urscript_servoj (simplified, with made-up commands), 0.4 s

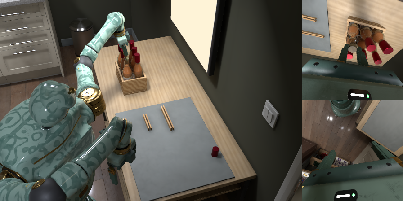R joints 135 5 -96 98 158 -101 119, 346 45 1181, 0 0 -100, 0 100 0, 110. L joints 109 140 -63 73 131 -144 30, -91 741 1107, 13 12 -98, -71 70 0, 26. Torso joints 334. Base. Camera 763 -486 2161, -35 63 -69, 88 48 -1
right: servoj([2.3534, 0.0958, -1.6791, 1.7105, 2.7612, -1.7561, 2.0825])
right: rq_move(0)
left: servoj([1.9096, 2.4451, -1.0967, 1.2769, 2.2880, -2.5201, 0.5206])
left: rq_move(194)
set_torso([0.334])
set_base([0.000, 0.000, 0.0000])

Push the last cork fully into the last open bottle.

left: servoj([1.9248, 2.4558, -1.1113, 1.2993, 2.2815, -2.5118, 0.5242])
left: rq_move(252)
set_base([0.000, 0.000, -0.0006])
